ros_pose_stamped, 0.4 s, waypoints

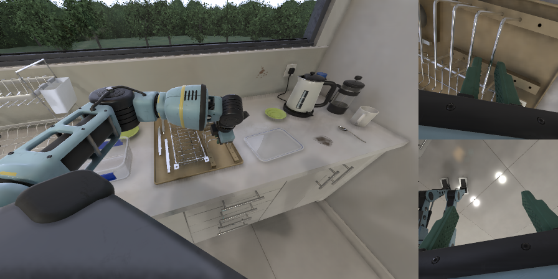R 354 -381 1107, 0 0 -100, 20 -98 0, 90. L 587 199 943, 31 29 -91, -67 -61 -42, 20. Base. Head 26 43. Camera 173 37 1350, 65 33 -68, 45 -90 0
right_pose: {position: {x: 0.3537, y: -0.3815, z: 1.1073}, orientation: {x: -0.995, y: -0.102, z: 0.001, w: 0.002}}
right_gripper: {position: 0.0895}
left_pose: {position: {x: 0.5874, y: 0.1988, z: 0.9426}, orientation: {x: -0.894, y: 0.393, z: -0.087, w: 0.198}}
left_gripper: {position: 0.0196}
base: {forward: 0.0000, left: 0.0000, turn_left: 0.000}
head: {pan: 0.462, tilt: 0.752}

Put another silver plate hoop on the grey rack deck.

left_pose: {position: {x: 0.5868, y: 0.1989, z: 0.9425}, orientation: {x: -0.894, y: 0.393, z: -0.088, w: 0.198}}
left_gripper: {position: 0.0000}
